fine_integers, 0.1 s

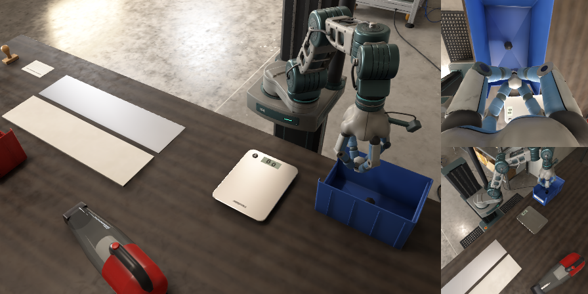R 480 431 168, 10 9 -99, 71 -70 1, 22, tips 0 -20 156, 20 0 157, 0 21 156, -20 0 156. Camera 1167 551 883, -55 -44 -71, -57 82 -6
47963,43062,16824,-28462,-11965,-2019,2191,0,-2038,15616,2028,0,15650,0,2053,15635,-2050,0,15643

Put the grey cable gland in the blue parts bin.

47434,43755,16922,-28474,-11839,-2008,724,0,-1279,15255,728,0,14998,0,761,14972,-733,0,14971
